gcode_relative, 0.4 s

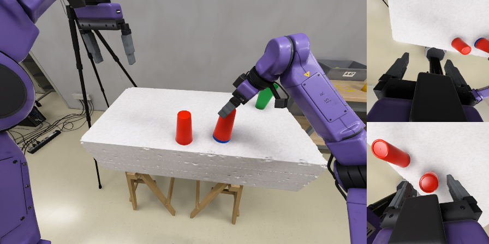R 544 -111 1200, 24 34 -91, 82 -57 0, 94. L 526 262 1357, 0 0 -100, 0 -100 0, 94. Camera 134 10 1478, 74 9 -67, 12 -99 0

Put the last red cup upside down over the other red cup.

T1 G91 G1 X-6.7 Y42.3 Z25.6
